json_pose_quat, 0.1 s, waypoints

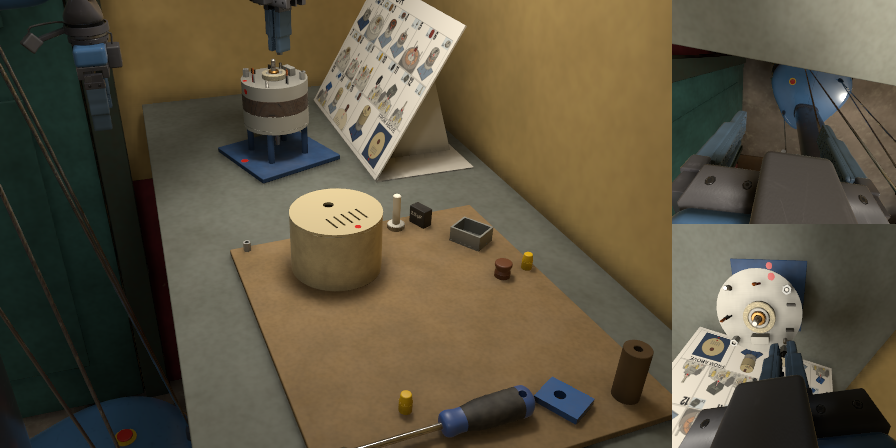R 484 259 1053, -1 -1 -100, -53 85 0, 9. L 161 212 976, 0 0 -100, 0 -100 0, 94. Base. Camera 246 -959 1406, 23 83 -51, 96 -28 -1
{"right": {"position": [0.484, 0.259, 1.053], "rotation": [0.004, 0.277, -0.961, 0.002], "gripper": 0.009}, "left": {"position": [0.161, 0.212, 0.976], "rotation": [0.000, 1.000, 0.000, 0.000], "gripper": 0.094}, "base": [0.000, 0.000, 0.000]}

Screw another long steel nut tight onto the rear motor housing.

{"right": {"position": [0.484, 0.261, 1.047], "rotation": [-0.001, 0.286, -0.958, 0.001], "gripper": 0.000}, "left": {"position": [0.161, 0.211, 0.976]}}
